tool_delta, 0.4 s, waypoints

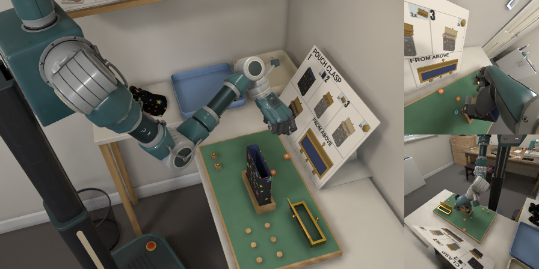R 161 871 841, 0 100 0, 71 0 -70, 19, tips 17 23 107, 17 70 108, 7 43 74, -10 40 66, -22 39 60. Base. Camera 1066, -6 72 69, 100 9 0

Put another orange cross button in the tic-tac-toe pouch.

R547507640500500515499t500501500i500500500m500500499r500500500l500500500 B500500500
